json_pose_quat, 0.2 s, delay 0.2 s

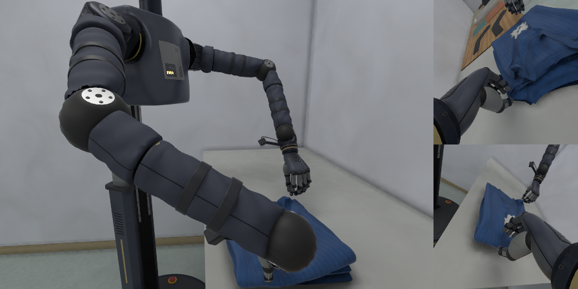R 487 -262 90, -4 22 -98, -17 96 22, 34, tips 15 22 124, 21 72 126, 4 71 126, -13 72 121, -27 74 109. L 506 142 87, 0 -2 -100, -50 87 -2, 15, tips 15 -32 124, 21 -61 125, 4 -62 126, -13 -62 122, -28 -65 109. Base. Camera 541 -675 447, -36 90 -23, 93 37 -2
{"right": {"position": [0.487, -0.262, 0.090], "rotation": [0.013, 0.086, -0.990, -0.111], "gripper": 0.034, "thumb": [0.015, 0.022, 0.124], "index": [0.021, 0.072, 0.126], "middle": [0.004, 0.071, 0.126], "ring": [-0.013, 0.072, 0.121], "little": [-0.027, 0.074, 0.109]}, "left": {"position": [0.506, 0.142, 0.087], "rotation": [0.000, 0.260, -0.966, 0.008], "gripper": 0.015, "thumb": [0.015, -0.032, 0.124], "index": [0.021, -0.061, 0.125], "middle": [0.004, -0.062, 0.126], "ring": [-0.013, -0.062, 0.122], "little": [-0.028, -0.065, 0.109]}, "base": [0.000, 0.000, 0.000]}

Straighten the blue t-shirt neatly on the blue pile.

{"right": {"position": [0.496, -0.252, 0.112], "rotation": [0.002, -0.032, -0.996, -0.081]}, "left": {"middle": [0.004, -0.062, 0.125]}}
